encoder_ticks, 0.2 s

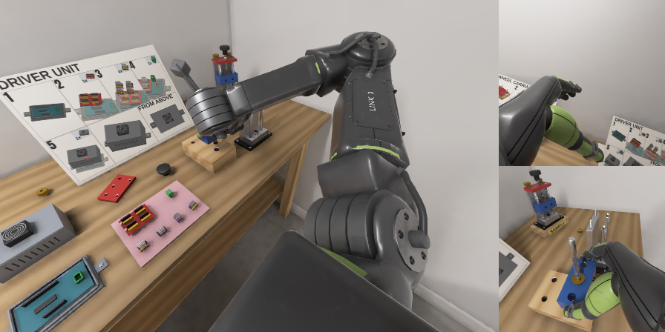R joints 129 64 -123 135 -124 103 -13, 445 -349 137, 64 -1 -77, 0 -100 0, 80, tips 14 1 125, 23 96 126, 6 96 125, -10 41 58, -22 40 52. L joints 104 56 -34 126 66 -93 106, 398 192 466, 65 -64 -41, -76 -54 -37, 96, tips 15 12 123, 21 -106 124, 4 -106 125, -13 -107 122, -28 -104 102. Torso joints 330. Base. Head -50 45. Camera 74 -63 441, 45 -54 -71, -76 -64 0
3521,2774,648,3578,641,3224,1896,80,14,1,125,23,96,126,6,96,125,-10,41,58,-22,40,52,3235,2688,1664,3486,2801,989,3251,96,15,12,123,21,-106,124,4,-106,125,-13,-107,122,-28,-104,102,330,0,0,2048,1480,2561

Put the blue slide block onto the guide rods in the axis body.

3522,2774,648,3579,640,3225,1897,65,17,39,120,22,80,127,6,74,123,-10,42,56,-22,41,51,3234,2688,1664,3486,2801,989,3251,96,15,12,123,21,-106,124,4,-106,125,-13,-107,122,-28,-104,102,330,0,0,2048,1481,2561
